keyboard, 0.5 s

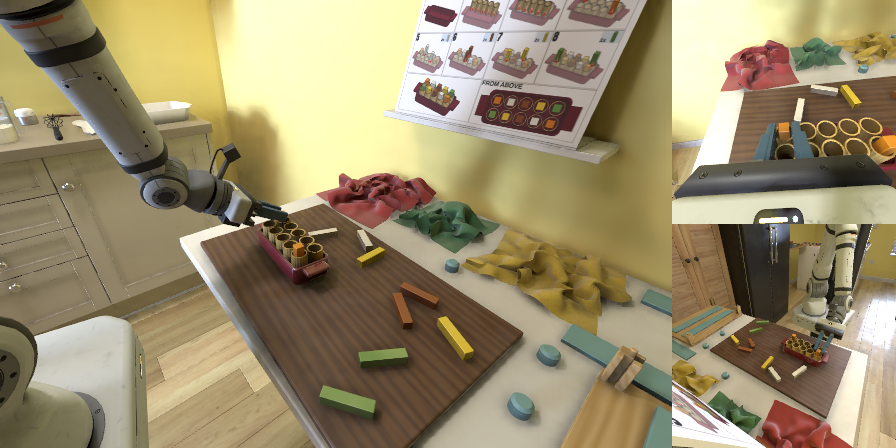R -120 315 582, 71 51 49, 57 0 -82, 21. Camera 404, 1 51 86, 100 -1 0

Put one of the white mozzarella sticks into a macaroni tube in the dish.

> d20 r27 w3 k6 e2 j9
